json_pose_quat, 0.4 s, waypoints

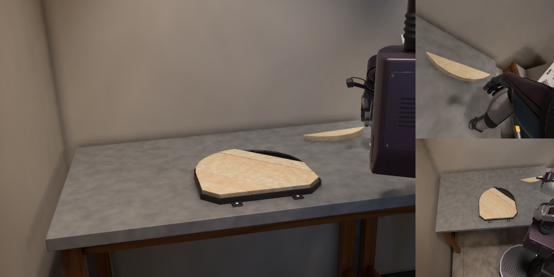R 174 -578 93, 3 9 -100, 16 -98 -8, 63, tips 12 1 104, 17 77 105, 3 77 105, -11 78 102, -23 79 90. Base. Camera 78 899 527, 38 -87 -32, -92 -39 -5
{"arm": {"position": [0.174, -0.578, 0.093], "rotation": [0.043, -0.996, -0.079, -0.017], "gripper": 0.063, "thumb": [0.012, 0.001, 0.104], "index": [0.017, 0.077, 0.105], "middle": [0.003, 0.077, 0.105], "ring": [-0.011, 0.078, 0.102], "little": [-0.023, 0.079, 0.090]}, "base": [0.000, 0.000, 0.000]}

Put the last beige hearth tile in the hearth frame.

{"arm": {"position": [0.261, -0.642, 0.081], "rotation": [0.012, -0.950, -0.311, -0.032], "gripper": 0.064, "middle": [0.004, 0.077, 0.105], "little": [-0.023, 0.079, 0.091]}}
